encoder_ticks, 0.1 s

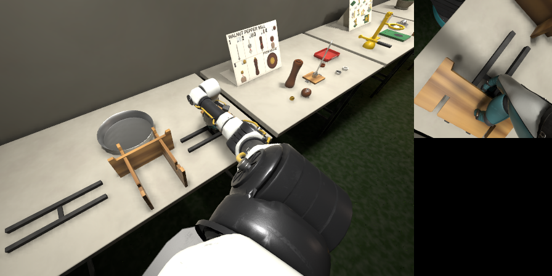R joints 22 43 59 31 -88 -90, 350 -643 42, -24 -66 -72, 24 67 -70, 33, tips 15 23 125, 24 71 125, 6 71 125, -10 40 66, -21 39 60. Torso joints 455. Base. Head -55 50. Camera 35 -70 702, 37 -52 -77, -82 -57 0
2300,2532,2716,2405,1047,1020,33,15,23,125,24,71,125,6,71,125,-10,40,66,-21,39,60,455,0,0,2048,1421,2618

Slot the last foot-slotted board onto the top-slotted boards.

2296,2544,2738,2417,1028,1027,32,15,23,125,24,69,125,6,70,126,-10,40,66,-21,39,60,455,0,0,2048,1422,2618
